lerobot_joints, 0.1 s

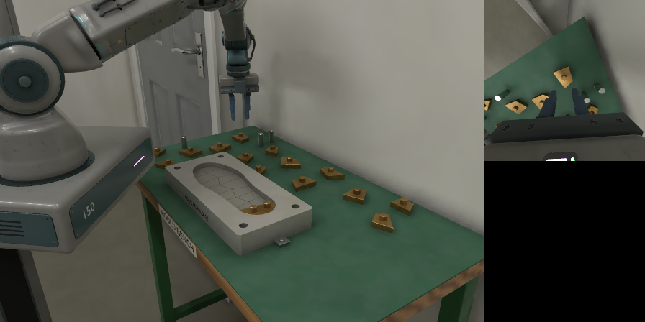R joints -40 66 50 78 -53 61 -9, 299 567 866, 0 -1 -100, 96 30 0, 30. Torso joints 559. Base. Camera 531 -580 1231, -18 90 -40, 98 18 -4
{"j1.pos": -39.7, "j2.pos": 66.0, "j3.pos": 49.7, "j4.pos": 77.5, "j5.pos": -52.8, "j6.pos": 61.0, "j7.pos": -8.9, "grip.pos": 27, "t1.pos": 558.9, "forward.pos": 0.0, "left.pos": 0.0, "turn_left.pos": 0.0}

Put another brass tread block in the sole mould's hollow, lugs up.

{"j1.pos": -42.0, "j2.pos": 69.0, "j3.pos": 48.5, "j4.pos": 74.3, "j5.pos": -53.7, "j6.pos": 60.1, "j7.pos": -9.3, "grip.pos": 27, "t1.pos": 558.9, "forward.pos": 0.0, "left.pos": 0.0, "turn_left.pos": 0.0}
